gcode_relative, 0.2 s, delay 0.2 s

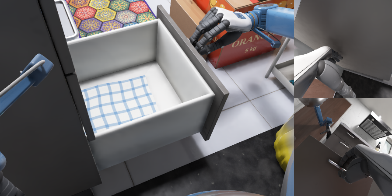R 306 -642 320, 57 58 -57, 40 41 82, 16, tips 22 54 175, 34 91 178, 9 92 177, -14 58 82, -31 58 74. L 508 -4 529, 0 0 -100, -100 0 0, 136, tips 21 16 175, 30 -149 177, 6 -149 178, -18 -150 173, -40 -147 146. Camera 236 22 911, 21 -56 -80, -93 -37 2

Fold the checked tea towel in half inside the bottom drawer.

T1 G91 G1 X-7.1 Y-7.2 Z7.2 A0.0 B0.0 C0.0 S35.7
T1 M100 (thumb) -0.1 -4.8 -0.3
T1 M100 (index) 0.0 1.4 0.5
T1 M100 (middle) 0.0 4.0 0.1
T1 M100 (ring) -0.9 0.8 4.3
